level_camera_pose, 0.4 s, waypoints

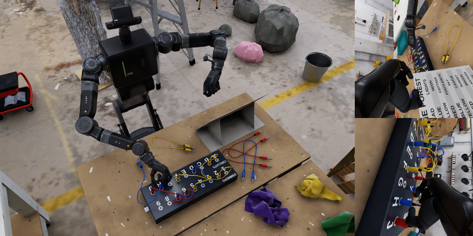R -118 1268 604, -1 68 -73, 100 0 -2, 15, tips 17 26 107, 18 69 108, 6 43 72, -9 40 64, -21 39 59. L 170 1031 1014, 29 90 -32, 73 1 68, 16, tips 17 -25 106, 17 -69 108, 7 -44 74, -10 -40 66, -21 -39 59. Base. Camera 1365, -2 77 64, 100 3 0
R470817401499568427600500498015t500500500i500500500m500500500r500500500l500500500 L543758503529590468573501568016t500500500i500500500m500500500r500500500l500500500 B500500500

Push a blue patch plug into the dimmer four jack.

R469798409502584446600500504017t500499499i499500500m500500503r500500502l500500501 Lt500501501r500500499
